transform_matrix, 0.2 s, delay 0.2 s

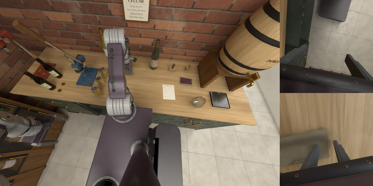R 138 -604 33, 0 0 -100, -18 98 0, 40. L 406 -35 185, 0 0 -100, 0 100 0, 110. Camera -51 -64 759, 6 -42 -91, -99 -13 0
right matrix: -0.983 -0.184 -0.004 0.138 -0.184 0.983 -0.001 -0.604 0.004 0.000 -1.000 0.033; gripper: 0.040
left matrix: -1.000 0.000 0.001 0.406 0.000 1.000 0.001 -0.035 -0.001 0.001 -1.000 0.185; gripper: 0.110

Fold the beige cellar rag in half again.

right matrix: -0.983 -0.184 0.001 0.138 -0.184 0.983 -0.002 -0.603 0.000 -0.002 -1.000 0.013
left matrix: -1.000 0.000 0.001 0.406 0.000 1.000 0.000 -0.034 -0.001 0.000 -1.000 0.185
